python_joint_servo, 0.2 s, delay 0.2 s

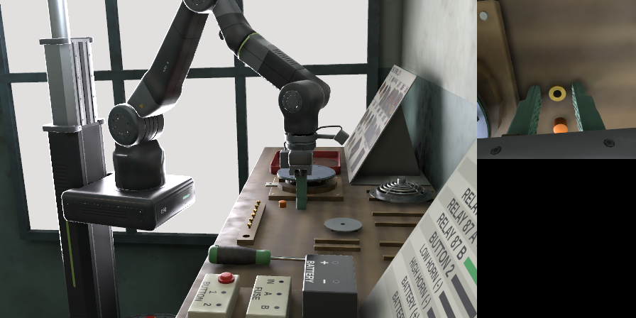R joints 12 46 77 0 56 -25, 588 -174 14, 0 0 -100, 23 -97 0, 33. Torso joints 424. Base. Camera 893 -1253 378, -38 90 -23, 93 38 -4
arm.servo_j([0.202, 0.807, 1.345, 0.001, 0.985, -0.434])
arm.gripper.move(0.033)
torso.move(0.424)
base.move(0.000, 0.000, 0.000)

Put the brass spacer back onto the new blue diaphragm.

arm.gripper.move(0.012)
